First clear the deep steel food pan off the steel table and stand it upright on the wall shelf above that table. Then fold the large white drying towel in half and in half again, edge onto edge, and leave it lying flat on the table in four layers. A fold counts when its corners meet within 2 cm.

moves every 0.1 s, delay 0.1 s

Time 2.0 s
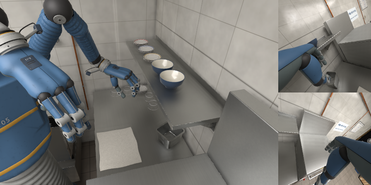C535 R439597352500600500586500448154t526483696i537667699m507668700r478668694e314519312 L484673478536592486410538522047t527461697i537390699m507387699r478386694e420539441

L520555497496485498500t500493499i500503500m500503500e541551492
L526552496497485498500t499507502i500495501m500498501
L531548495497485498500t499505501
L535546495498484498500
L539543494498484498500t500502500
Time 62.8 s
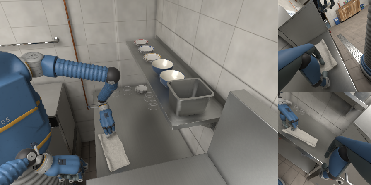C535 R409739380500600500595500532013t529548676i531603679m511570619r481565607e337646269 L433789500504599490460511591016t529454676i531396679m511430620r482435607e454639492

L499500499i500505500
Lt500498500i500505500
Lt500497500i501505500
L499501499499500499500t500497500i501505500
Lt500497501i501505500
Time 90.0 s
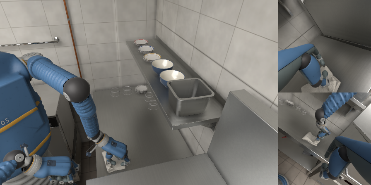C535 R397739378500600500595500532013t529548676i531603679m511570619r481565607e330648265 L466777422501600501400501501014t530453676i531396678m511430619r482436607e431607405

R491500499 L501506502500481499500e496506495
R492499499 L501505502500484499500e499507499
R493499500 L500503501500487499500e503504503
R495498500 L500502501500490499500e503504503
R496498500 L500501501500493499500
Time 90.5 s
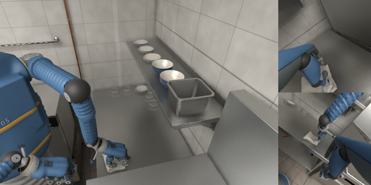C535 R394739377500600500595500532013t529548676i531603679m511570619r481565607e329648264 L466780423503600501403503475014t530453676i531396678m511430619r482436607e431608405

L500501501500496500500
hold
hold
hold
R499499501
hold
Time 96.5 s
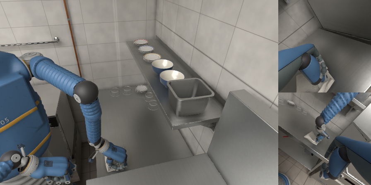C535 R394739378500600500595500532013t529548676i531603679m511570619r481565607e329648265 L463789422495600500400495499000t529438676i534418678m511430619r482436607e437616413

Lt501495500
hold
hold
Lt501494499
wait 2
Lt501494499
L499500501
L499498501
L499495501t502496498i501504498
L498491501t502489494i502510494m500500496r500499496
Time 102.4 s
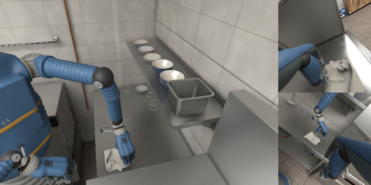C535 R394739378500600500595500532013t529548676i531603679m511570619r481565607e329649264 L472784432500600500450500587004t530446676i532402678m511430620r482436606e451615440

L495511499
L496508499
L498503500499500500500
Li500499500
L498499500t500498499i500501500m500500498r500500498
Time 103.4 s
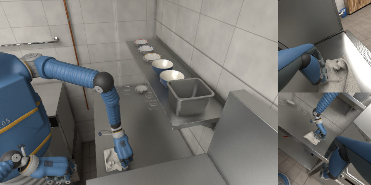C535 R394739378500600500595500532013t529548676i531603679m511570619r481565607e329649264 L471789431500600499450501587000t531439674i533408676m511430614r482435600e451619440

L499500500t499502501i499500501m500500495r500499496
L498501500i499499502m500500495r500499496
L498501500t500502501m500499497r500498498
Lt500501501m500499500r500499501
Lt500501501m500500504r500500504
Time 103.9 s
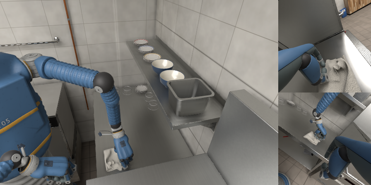C535 R394739378500600500595500532013t529548676i531603679m511570619r481565607e329649264 L471789431500600499450501587000t530440674i533409676m511430606r482434594e451620440

Lm500500505r500501505
Lm500500505r500501504
Lt500502501m500500505r500501504
Lm500500504
Li500498502m500500503r500500503
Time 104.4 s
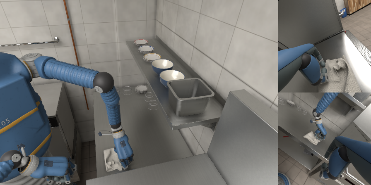C535 R394739378500600500595500532013t529548676i531603679m511570619r481565607e329649264 L471789431500600499450501587000t530440675i533409676m511430614r482435601e451620440

Lt499503501i499497502m500500502
Lt500507501i499493502m500500503r500500503
Lt500510501i498490502m500500504r500500503
Lt500510501i498489502r500500503
Lt499509501i498490502
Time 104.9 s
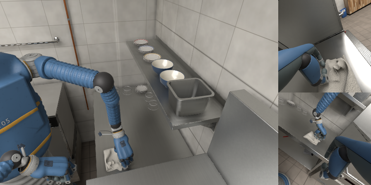C535 R394739378500600500595500532013t529548676i531603679m511570619r481565607e329649264 L471789432500600499450501587003t530447675i533405676m511430619r482435605e451620440

Lt499507501i498490503
Lt500506502
Li498492504
Li498492504
hold
L498501500
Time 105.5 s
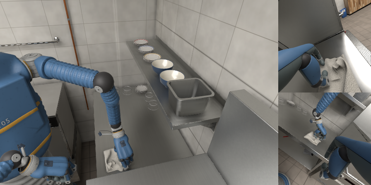C535 R394739378500600500595500532013t529548676i531603679m511570619r481565607e329649264 L471789432500600499450501587014t530454676i532398677m511430619r482435606e452619440

L498500500i499493504
hold
Lt500501501
Lt500499501
Lt500498500i499498501
L498501500t500496498i500502499m500500498r500500498
Lt500494497i500505498m500501495r500500495
L499500500t500493498i501507498m500501495
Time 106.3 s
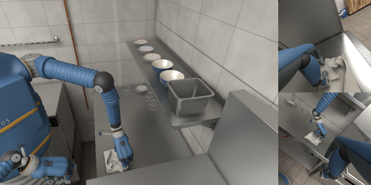C535 R394739378500600500595500532013t529548676i531603679m511570619r481565607e329649264 L471789432500600499450501587013t530452676i531397678m511430618r482435605e452619440

Lm500500495r500500495
L498499500m500500495r500500495
Lm500500495
Li500500501r500499496
L498496499t500501500i500499501r500500499
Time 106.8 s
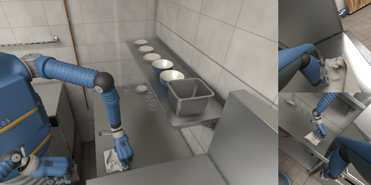C535 R394739378500600500595500532013t529548676i531603679m511570619r481565607e329649264 L471789432500600499450501587003t530446674i532403676m511431610r482435598e451619440

L498492500t500503501i499498502m500500504r500501504
L500491500500497500500t500504502i499496502m500499509r500501509
L504491499500492500500t500504501m500499510r500500509
L504494499500491500500m500500504
L502496499500494500500m500499503r500500502
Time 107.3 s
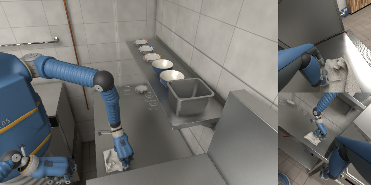C535 R394739378500600500595500532013t529548676i531603679m511570619r481565607e329649264 L472787432500600499445501583009t530450676i532399679m511430618r482435605e451616440

L499500500
L499503499
L499503500
hold
hold
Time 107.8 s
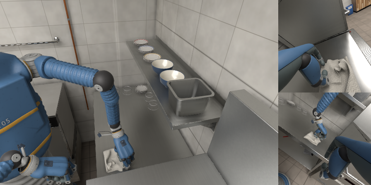C535 R394739378500600500595500532013t529548676i531603679m511570619r481565607e329649264 L472788432500600499442500581011t530451676i531399679m511430620r482435606e451618440

hold
L498499499500500499500
L498502500499500498500
L497505500497500498500
L498505501
L498503500
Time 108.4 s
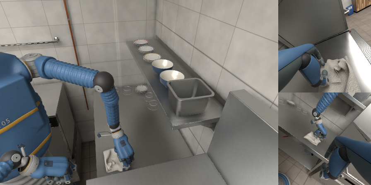C535 R394739378500600500595500532013t529548676i531603679m511570619r481565607e329649264 L472789431502600497442503581011t530451675i532399678m511430620r482435606e452620442

L498502500500500499500t500500501
hold
L498501500
hold
L498501500
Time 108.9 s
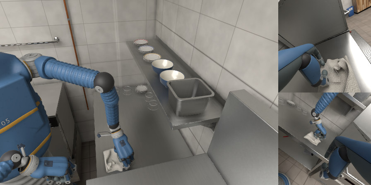C535 R394739378500600500595500532013t529548676i531603679m511570619r481565607e329649264 L472789431503600496442504581010t530450675i532399678m511430620r482435606e452620442

Li500499501
Lt500501502
hold
hold
L499498500
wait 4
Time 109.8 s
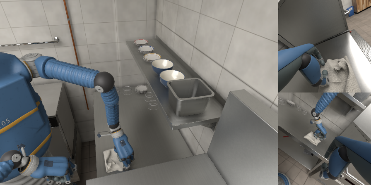C535 R394739378500600500595500532013t529548676i531603679m511570619r481565607e329649264 L472789431503600497442504581011t530451677i532399678m511430620r482435606e452620441

L498498500t499502500i500500499
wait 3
Lt500506499i499495500
L498501499t500508499i499494500
L498503500t500508499
Lt500505500
L498501500
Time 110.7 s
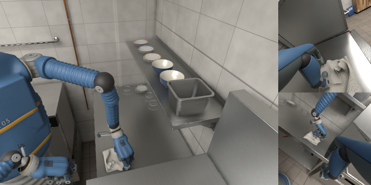C535 R394739378500600500595500532013t529548676i531603679m511570619r481565607e329649264 L472789431503600497442504581021t529458674i531393678m511430620r482435606e452621441

hold
Lt501502502
Li500499501
Lt501502503
hold
Lt501502503
Lt501501502
Lt501501502
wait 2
L498498500t500496502i500505500
L498494500t500495501
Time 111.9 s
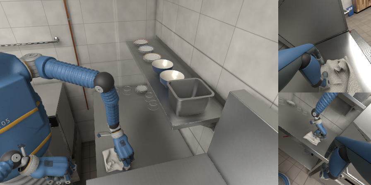C535 R394739378500600500595500532013t529548676i531603679m511570619r481565607e329649264 L472789432502600497442504581021t529458676i531392679m511430620r482435606e452620441

L497493502501501501500i501506500
L497494504503501502500t500497499
Lt500498499
L497498501501501500500t500500499i500503499m500500499
L498500500t501495498i501509497m500501495r500500496
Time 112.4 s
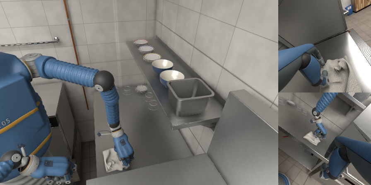C535 R394739378500600500595500532013t529548676i531603679m511570619r481565607e329649264 L471788433500600500443501582012t530452676i532399679m511430620r482435606e452617441

L498502500t500499500i500499500m499500500r499500500
L499502500r500500501
L498502500m500500503
hold
hold
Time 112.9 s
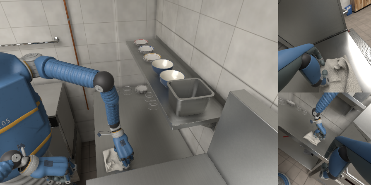C535 R394739378500600500595500532013t529548676i531603679m511570619r481565607e329649264 L471789433501600499443501582010t530450676i532399678m511430620r482435606e452619441

Li499499500
hold
Lt499501500
L499500499
Lt500501501
L499501500t500501501i499499501
L499501500
hold
Li499498502
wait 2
L499498500
hold
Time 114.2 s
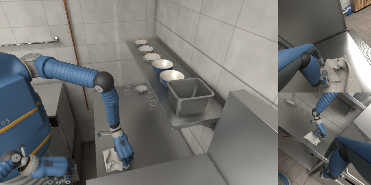C535 R394739378500600500595500532013t529548676i531603679m511570619r481565607e329649264 L471789433501600499443501582010t529451676i532400678m511430620r482435606e452619441

hold
Li499498501
L498498500
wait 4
L499498500
hold
Lt500499500
hold
Lt500501500i499498500
L498500499t500506500i499492499
L498503499i499492499
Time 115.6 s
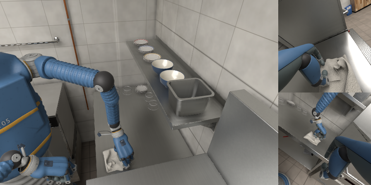C535 R394739378500600500595500532013t529548676i531603679m511570619r481565607e329649264 L472789433501600499443501582014t529452676i531396679m511430620r482435606e452619441

L498504499i499493499
L498502500t500503500i499495500
Lt501504500
Lt501504501i499496502
Lt501504501i499497502
Lt500500501
Lt500496500i500500501m500500498r500500498
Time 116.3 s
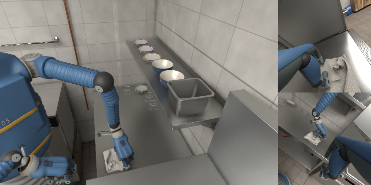C535 R394739378500600500595500532013t529548676i531603679m511570619r481565607e329649264 L471789433501600499443501582021t530457675i531391677m511430620r482435606e452619441

Lt500494500i500503500m500501495r500500495
Lt500493499i500504499m500501495
Lt500496499m500501495r500500495
Li500501500m500500495r500500495
Lt500500501m500500495
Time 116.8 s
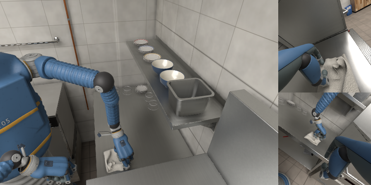C535 R394739378500600500595500532013t529548676i531603679m511570619r481565607e329649264 L471790433501600499443501582011t530450674i531395676m511431613r482435599e452620441

Lt500501501i500499501m500500495r500499496
Lt500502501i500498502m500500495r500499496
L498497500m500498498r500498499
L499492500m500499502r500499502
L502485501t500501501m500499505r500500504
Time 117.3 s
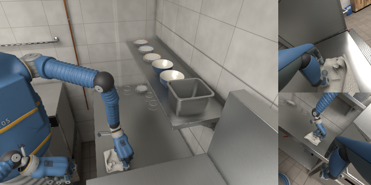C535 R394739378500600500595500532013t529548676i531603679m511570619r481565607e329649264 L471789433501600499443501582014t530451675i531393678m511430608r482433596e452619441

L506478501500502500500t500505501i500501501m500500510r500502509
L510476501500503501500t500506501i500500501m500500510r500501509
L512480501501503501500r500501507
L508488500t500502500
hold
